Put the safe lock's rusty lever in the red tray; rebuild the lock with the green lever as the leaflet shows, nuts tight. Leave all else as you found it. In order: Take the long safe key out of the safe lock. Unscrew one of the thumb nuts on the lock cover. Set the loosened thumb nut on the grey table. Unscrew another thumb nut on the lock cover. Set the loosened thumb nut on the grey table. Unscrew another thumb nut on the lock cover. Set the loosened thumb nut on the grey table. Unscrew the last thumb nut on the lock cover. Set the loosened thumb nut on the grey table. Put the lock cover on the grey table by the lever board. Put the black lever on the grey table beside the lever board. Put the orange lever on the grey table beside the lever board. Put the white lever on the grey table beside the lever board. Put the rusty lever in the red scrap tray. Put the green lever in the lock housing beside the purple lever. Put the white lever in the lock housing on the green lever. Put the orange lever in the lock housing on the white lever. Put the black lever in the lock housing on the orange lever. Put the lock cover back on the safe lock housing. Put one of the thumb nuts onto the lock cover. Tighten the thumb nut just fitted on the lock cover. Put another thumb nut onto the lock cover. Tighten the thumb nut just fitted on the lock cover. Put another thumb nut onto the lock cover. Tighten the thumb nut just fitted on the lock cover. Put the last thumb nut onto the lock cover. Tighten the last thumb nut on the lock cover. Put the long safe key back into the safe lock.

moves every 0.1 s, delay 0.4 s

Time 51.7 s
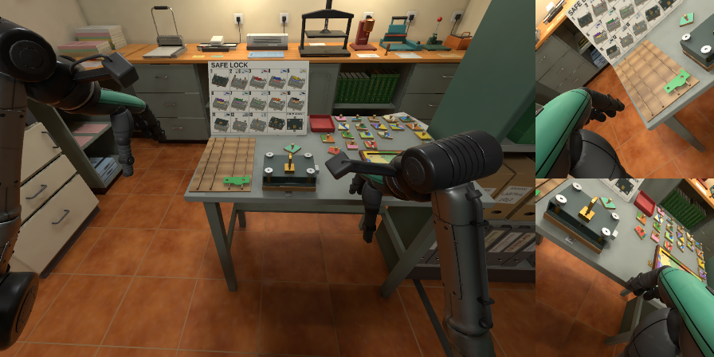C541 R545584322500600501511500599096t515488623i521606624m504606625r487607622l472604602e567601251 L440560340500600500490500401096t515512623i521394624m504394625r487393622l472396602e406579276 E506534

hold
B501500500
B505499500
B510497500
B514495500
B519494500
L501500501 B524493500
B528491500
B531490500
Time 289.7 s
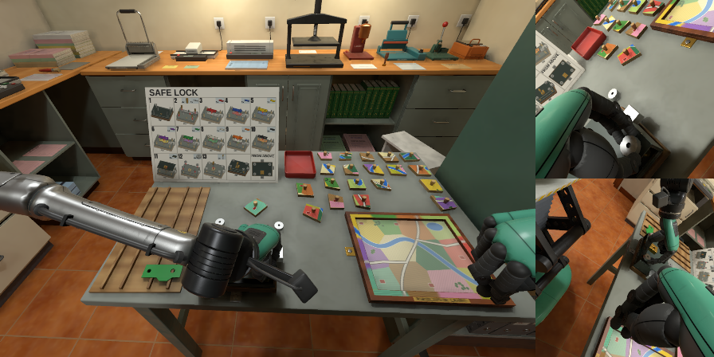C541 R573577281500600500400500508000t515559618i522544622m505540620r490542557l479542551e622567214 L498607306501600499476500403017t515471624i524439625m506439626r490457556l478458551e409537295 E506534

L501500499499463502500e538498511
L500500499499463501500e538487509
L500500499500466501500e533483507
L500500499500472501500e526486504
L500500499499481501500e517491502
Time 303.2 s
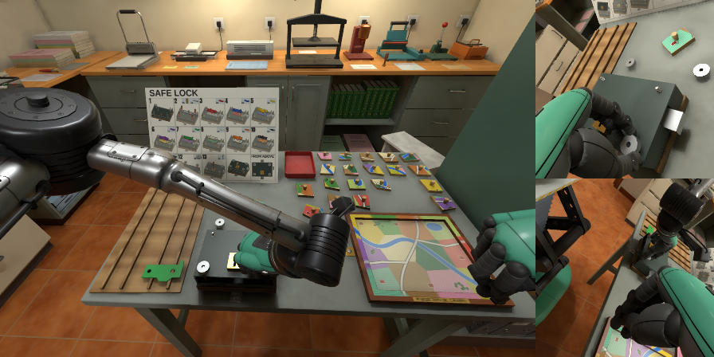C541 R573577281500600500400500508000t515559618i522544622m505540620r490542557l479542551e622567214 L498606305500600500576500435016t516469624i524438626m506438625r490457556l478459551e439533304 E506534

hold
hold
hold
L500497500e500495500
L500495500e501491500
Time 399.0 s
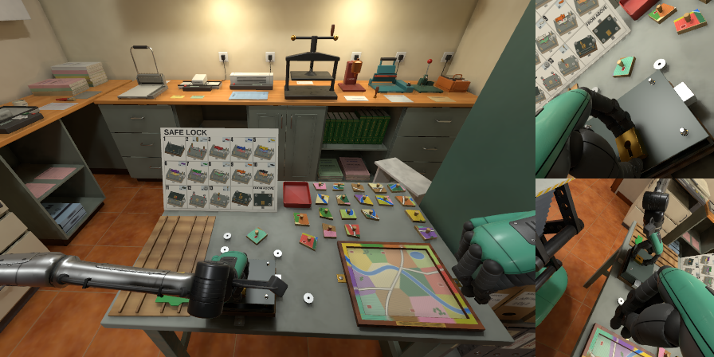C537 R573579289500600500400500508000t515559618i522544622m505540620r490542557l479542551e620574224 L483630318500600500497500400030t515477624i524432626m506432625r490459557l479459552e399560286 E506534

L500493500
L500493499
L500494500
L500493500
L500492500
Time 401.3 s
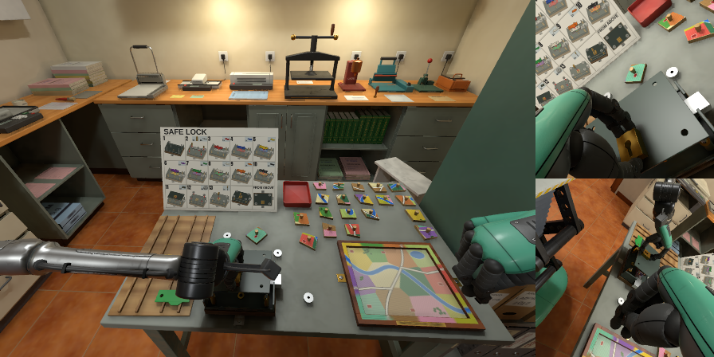C537 R573579289500600500400500508000t515559618i522544622m505540620r490542557l479542551e620574224 L477621321500600500497500400030t515476624i524432626m506431626r490457556l478458551e394554283 E506534

L464495526e486489481
L463496525501499500500t501480495i497514496m500511496
L462498524
L462497525501499500500
L464499525
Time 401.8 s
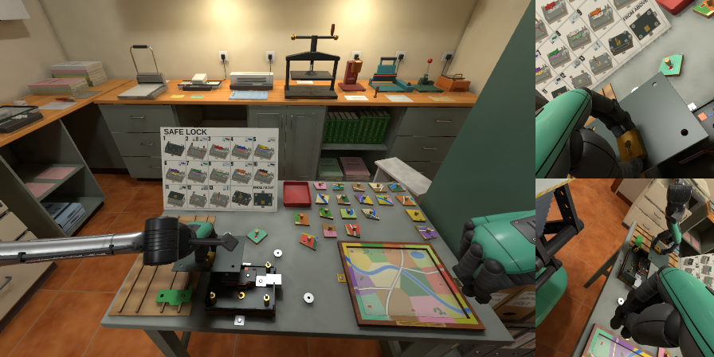C537 R573579289500600500400500508000t515559618i522544622m505540620r490542557l479542551e620574224 L458621334500600499499499400030t515476624i524432626m506431626r490457556l478458551e384549273 E506534

L467501525500499500500
L474507526
L480513528
L483517528
L483518528
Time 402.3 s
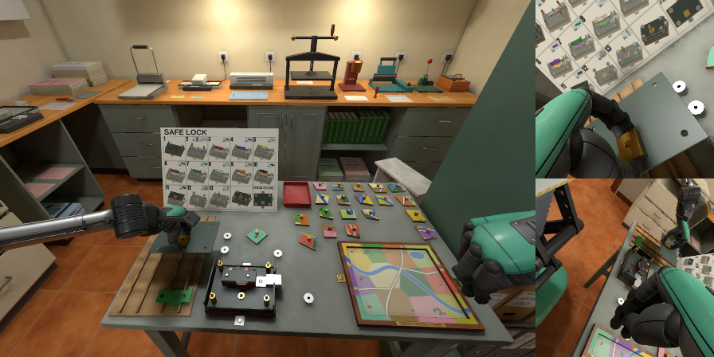C537 R573579289500600500400500508000t515559618i522544622m505540620r490542557l479542551e620574224 L439622348500600499500499400030t515477624i523432626m506432626r490457556l478458551e381546267 E506534

L486516525e510504515
L489513521
L494509513
L497508506
L499506502
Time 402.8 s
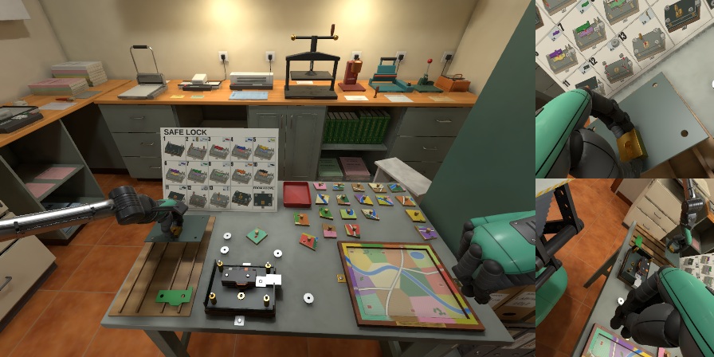C537 R573579289500600500400500508000t515559618i522544622m505540620r490542557l479542551e620574223 L429631362500600499500499400030t514477624i523432626m506432626r490457556l478458551e385549273 E506534

L500505501
L500505500
L500505500
L500506499501500500500
L500506499
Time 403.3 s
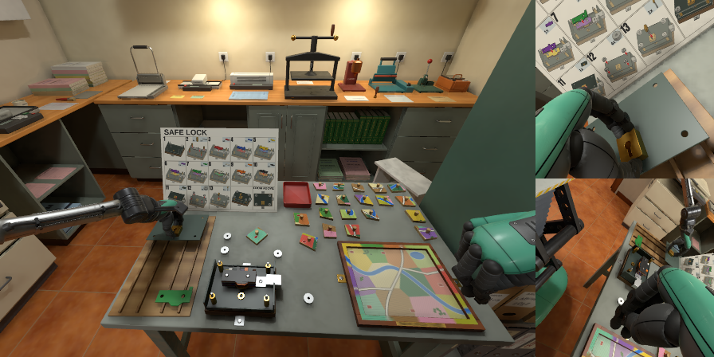C537 R573579289500600500400500508000t515559618i522544622m505540620r490542557l479542551e620574223 L427636366500600499500499400030t514477624i523432626m507432626r490457556l478458551e388551276 E506534

L500505499
L500504499
L500503499t503479495i499512497
hold
hold
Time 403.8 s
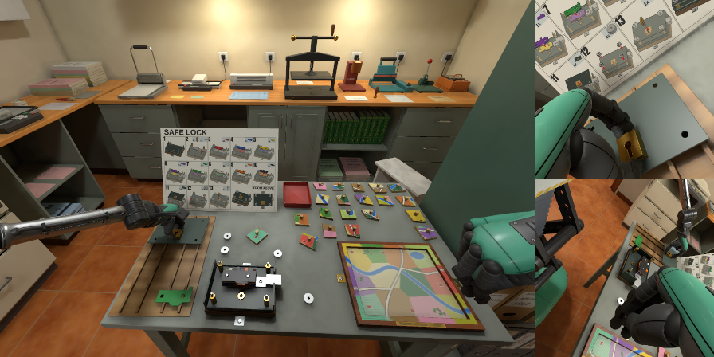C537 R573579289500600500400500508000t515559618i522544622m505540620r490542557l479542551e620574224 L427640366500600500500500400030t514477624i523433626m507432626r490457556l478458551e388553277 E506534

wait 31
Lt503478494m500508497
hold
hold
hold
Lt503479494
L501501500t501490498i499505499m500504499
Lt500501500i500499500m500500501
Lm500499500
Lt500501500i500498500m500498500
Lt500502500i500498500m500498499
Lt500503500i500497500m500497500
Lt501507500i500491500m500492500r500501502l501502502
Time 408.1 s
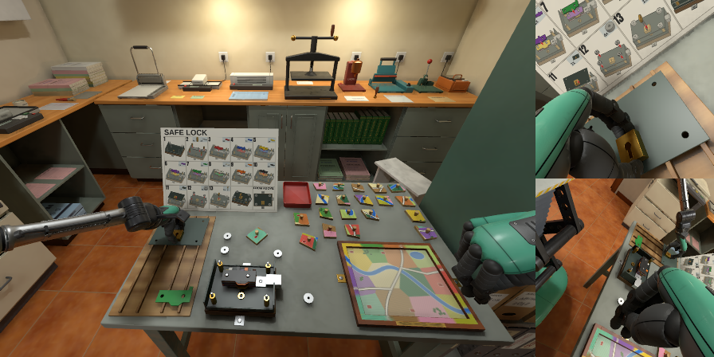C537 R573579289500600500400500508000t515559618i522544622m505540620r490542557l479542551e620574224 L427641367500600500500500400033t514479625i523432626m507431626r490457556l478458551e389553277 E506534

Lt501503500i500491499r500502506l500502506
Li500495500m499496500r500502504l500500504
Li501499500m499499500r500503504l500501503
Lr500502504l500500502
hold
Ll500500502
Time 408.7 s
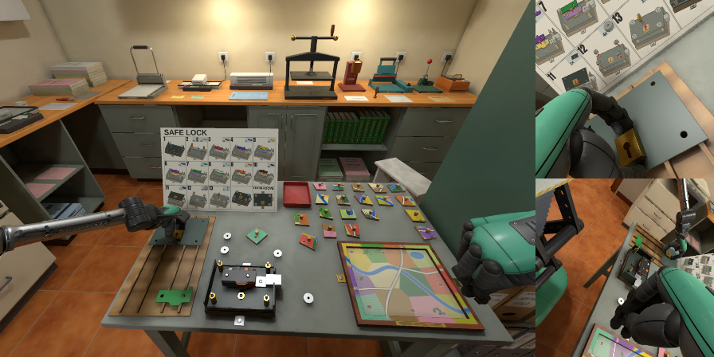C537 R573579289500600500400500508000t515559618i522544622m505540620r490542557l479542551e620574224 L427641366500600500500500400047t515485625i523422625m507423625r490458560l478460555e389553277 E506534

Lr500499502
hold
L500498500t500501500i500499500m500499500l501500501
L500492500
L501485499t500502500i500498500m500497500
L503481497m500498500
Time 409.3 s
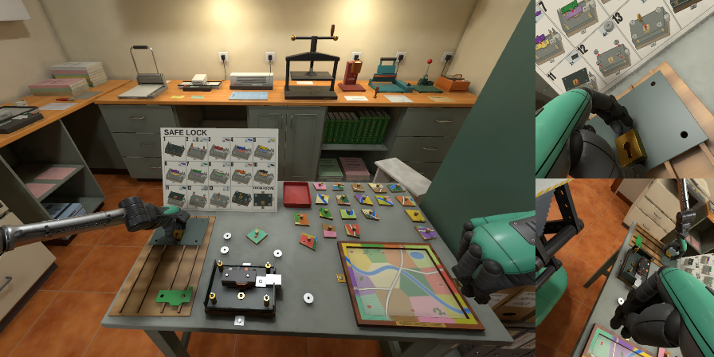C537 R573579289500600500400500508000t515559618i522544622m505540620r490542557l479542551e620574224 L427641366500600500500500400047t515484625i524422626m506423625r490460565l478461558e389553277 E506534

L506481494t500502500i500498500m500498500
L514482487t500503500i500497500m500497500
L523483480i500498500m500498500
L529483473t500505500i500495500m500495500
L534482470t500502500i500498500m500498500e496493496
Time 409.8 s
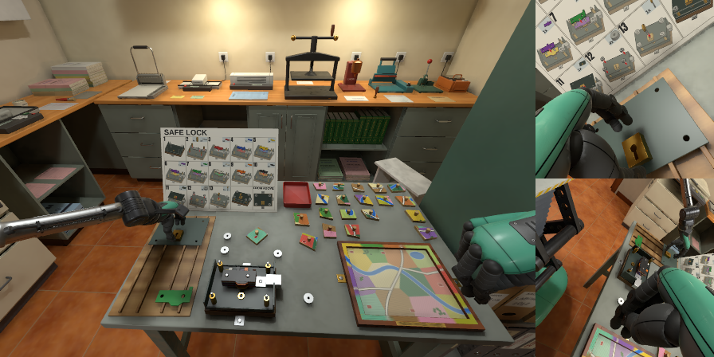C537 R573579289500600500400500508000t515559618i522544622m505540620r490542557l479542551e620574224 L429634365500600500500500400051t515486625i524420626m506420625r490460566l479461559e387551275 E506534

L536481468t500507500i500493500m500493500
L538482469499501500500t500503500i500498500m500497500
L539489471499504500500t500507500i500493500m500493500
L541496472499507500500t500503500i500497500m500497500
L544500472499508500500t500508500i500492500m500493500
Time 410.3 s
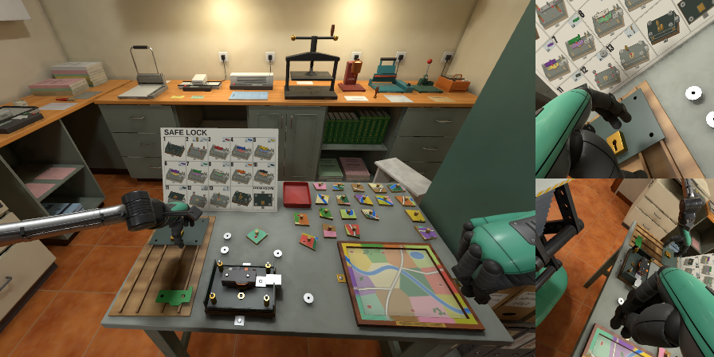C537 R573579289500600500400500508000t515559618i522544622m505540620r490542557l479542551e620574224 L444625352500600501500501400062t515491625i524415626m506415625r490460566l479461559e384548272 E506534

L545502472499508500500t500504500i500496500m500497500e514506517
L541502475500508500500t500507500i499494500m500494500e515506517
L535502479500507500500e514506515
L526502485500505500500t500504500i500496500m500495500
L518501490500504500500
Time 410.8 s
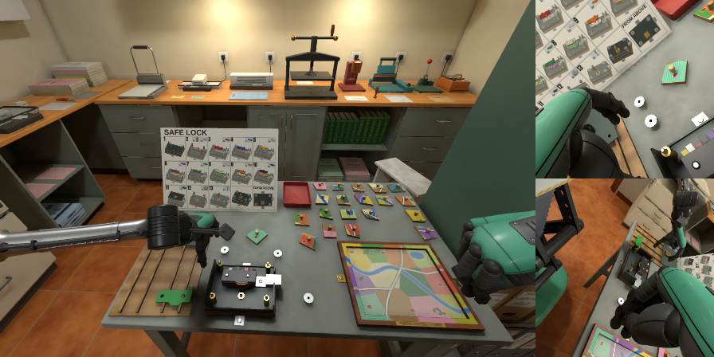C537 R573580289500600500400500508000t515559618i522544622m505540620r490542557l479542551e620574224 L466622336500600500490500401080t515501625i524405626m506406626r490460566l479461559e388551278 E506534

L509500495
L503500498
hold
hold
hold
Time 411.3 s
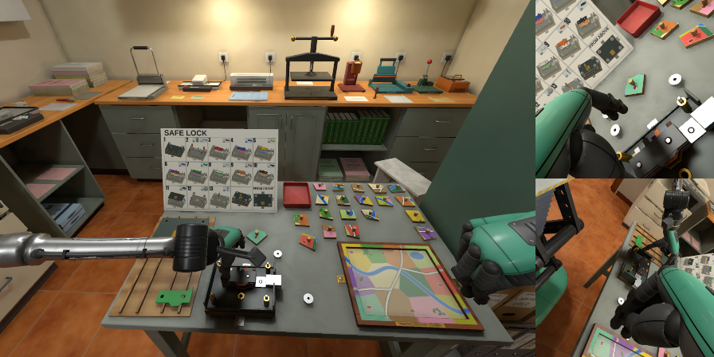C537 R573580289500600500400500508000t515559618i522544622m505540620r490542557l479542551e620574224 L479623329499600500481500402091t515506625i524400626m506401626r490460566l479461559e394554283 E506534

Li498499499m499506499
Lt500503499i496497499m498528492
Lt500505499i493495499m499549472
Lt500506498i493495498m501545458
Lm502524463
Lm501507480
Lm500502493
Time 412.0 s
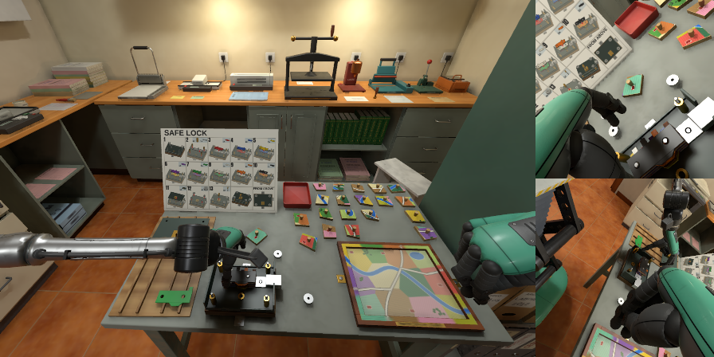C537 R573580289500600500400500508000t515559618i522544622m505540620r490542557l479542551e620574224 L479623329500600500481500402079t515509624i520397625m504432615r490460566l479461559e394554283 E506534

Lm500501495
Li500496499
Lt500495502i500501501
L500502500
L500504500t500490501i500505501
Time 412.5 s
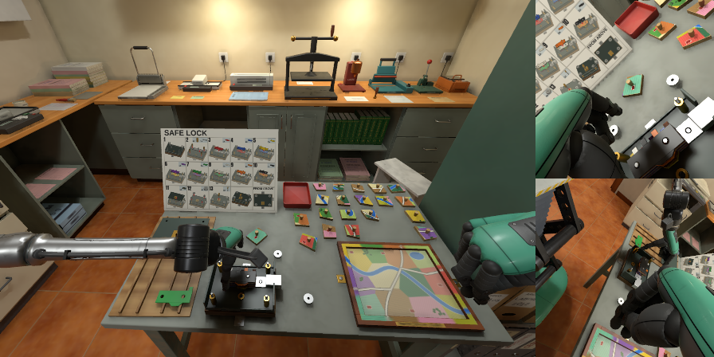C537 R573580289500600500400500508000t515559618i522544622m505540620r490542557l479542551e620574224 L479623329500600500481500402070t515512623i515398625m506457577r490460566l479461559e394554283 E506534

L500505500t500494500i500503500
L500504500t500493500i500506500
L500504500t500496500i500505499
L500504499t500492500
L500504499t500490500i500501498
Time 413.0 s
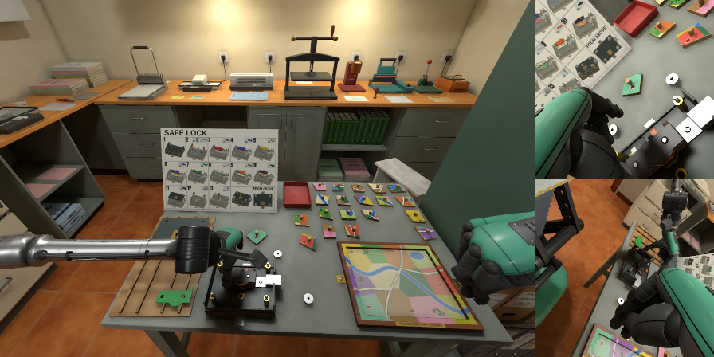C537 R573580289500600500400500508000t515559618i522544622m505540620r490542557l479542551e620574224 L479625329500600500481500402057t515503625i515405627m506457575r490460566l479461559e394554283 E506534

L500505500t500491500i500505499
L500506500t500496500i500502500
L499507500t500497500i500503500
L499508500t500497500i500503500
L500508500t500497500
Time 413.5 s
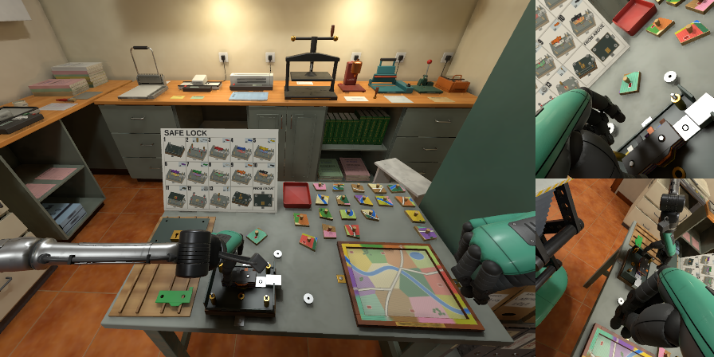C537 R573580289500600500400500508000t515559618i522544622m505540620r490542557l479542551e620574224 L479627329500600500481500402042t515492624i515412626m506457575r490460566l479461559e394555283 E506534

L501507500t500497500i500503500
L501506500i500504500
Lt500502500i500499500
L500501499t500496500i500504500m500500499
Lt501500500i499501500m500499500
